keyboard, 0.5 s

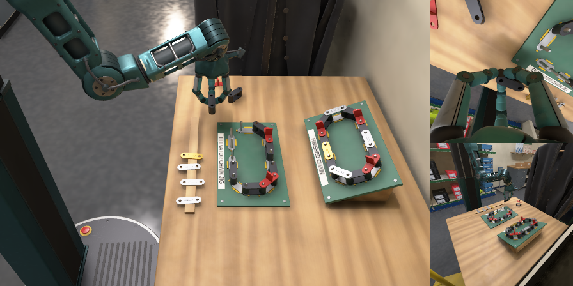R -5 673 860, 0 100 -1, 2 -1 -100, 13, tips 0 -15 151, 12 7 151, -13 7 151. Base. Camera 752, 0 70 71, 100 -1 0

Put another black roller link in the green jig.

> d35 f1 s81 k1 e1 x13 middle 0 -1 0
